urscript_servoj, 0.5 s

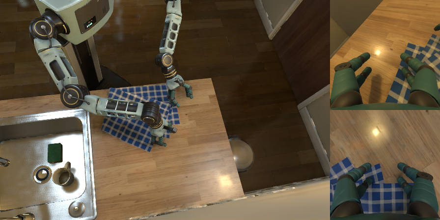R joints 65 28 -57 63 -126 75 -74, 676 -213 949, 38 7 -92, 19 -98 0, 55, tips 19 -37 132, 19 34 132, -19 36 131, -19 -37 131. L joints 94 15 -118 84 -143 45 -9, 644 0 953, 74 -19 -64, -34 -93 -12, 63, tips 19 40 131, 19 -39 131, -19 -39 131, -19 48 131. Torso joints 737. Camera 764 -554 2048, -13 38 -92, 82 56 11
servoj([1.1379, 0.4814, -0.9957, 1.0919, -2.1906, 1.3133, -1.2912]) # right
rq_move(130) # right
set_thumb([0.019, -0.037, 0.132]) # right
set_index([0.019, 0.034, 0.132]) # right
set_middle([-0.019, 0.036, 0.131]) # right
set_ring([-0.019, -0.037, 0.131]) # right
servoj([1.6343, 0.2647, -2.0586, 1.4721, -2.4872, 0.7849, -0.1636]) # left
rq_move(111) # left
set_thumb([0.019, 0.040, 0.131]) # left
set_index([0.019, -0.039, 0.131]) # left
set_middle([-0.019, -0.039, 0.131]) # left
set_ring([-0.019, 0.048, 0.131]) # left
set_torso([0.737])

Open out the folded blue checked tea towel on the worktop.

servoj([1.0898, 0.5834, -1.0026, 1.3242, -2.3603, 1.4135, -0.7836]) # right
rq_move(107) # right
set_thumb([0.019, -0.041, 0.131]) # right
set_index([0.019, 0.041, 0.131]) # right
set_middle([-0.019, 0.042, 0.131]) # right
set_ring([-0.019, -0.041, 0.131]) # right
servoj([1.6541, 0.2305, -2.0310, 1.3735, -2.3335, 0.6628, -0.3065]) # left
rq_move(105) # left
set_thumb([0.019, 0.041, 0.131]) # left
set_index([0.019, -0.041, 0.131]) # left
set_middle([-0.019, -0.041, 0.131]) # left
set_ring([-0.019, 0.041, 0.131]) # left
